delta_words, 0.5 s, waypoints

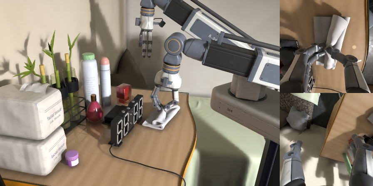R 18 291 1123, -9 99 4, 18 6 -98, 126, tips 0 -75 146, 12 74 147, -12 74 147. L 88 437 838, -12 99 5, 91 14 -39, 0, tips 0 8 143, 12 -9 145, -12 -9 145. Camera 476, 0 41 91, 100 -1 0

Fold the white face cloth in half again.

R right 0 L left 1 up 3 away 1 tipaway 0 open 37t500519503i500483502m500481501
